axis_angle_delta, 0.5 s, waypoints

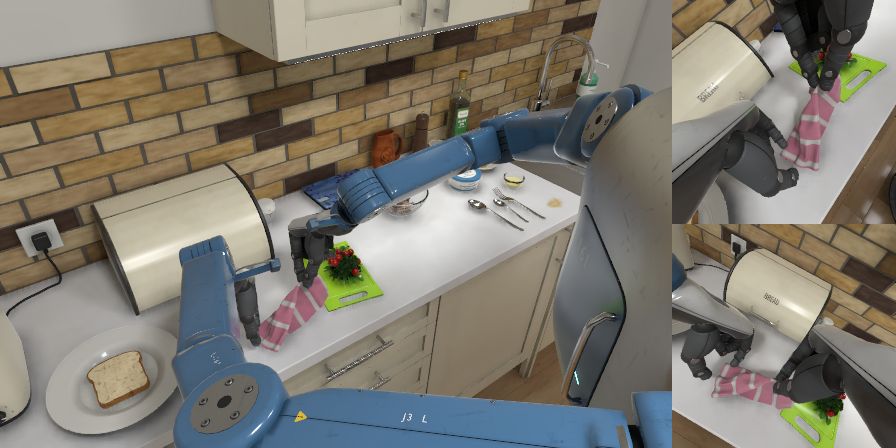R 608 -371 1028, 11 20 -97, 75 -66 -5, 0, tips 21 55 178, 23 75 179, 9 64 89, -15 61 79, -31 60 72. L 700 -267 951, -21 14 -97, -34 92 21, 25, tips 21 -35 176, 22 -100 179, 9 -61 106, -14 -57 94, -30 -55 85. Camera 370 439 1765, 16 -80 -58, -98 -19 -2

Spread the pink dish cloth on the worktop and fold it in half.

right position: 0.0 0.0 0.0; thumb: 0.2 1.6 -0.5; index: 0.2 -1.6 -0.5; middle: 0.0 0.0 0.0; ring: 0.0 0.0 0.0; little: 0.1 -0.1 0.0
left position: 0.0 0.0 -1.5; rotation: -0.20 -0.97 0.11 0.2; gripper: 2.3; thumb: 0.0 0.0 0.0; index: 0.0 0.2 0.0; middle: 0.0 0.0 0.0; ring: 0.0 0.0 -0.1; little: 0.0 0.0 0.0
